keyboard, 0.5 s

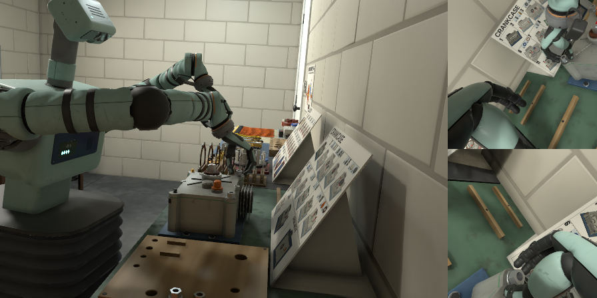R 58 261 1093, 0 100 -1, 99 1 11, 24, tips 11 21 104, 17 57 105, 3 57 105. L -22 149 1289, 0 100 0, -89 1 46, 66, tips 13 0 105, 20 -79 106, 5 -78 105. Camera 1241, 1 18 98, 100 -6 0

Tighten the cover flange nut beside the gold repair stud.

R> a1 r1 s1 q59 z5 thumb 1 1 0 index 0 -1 1 middle 0 -2 0 L> s1
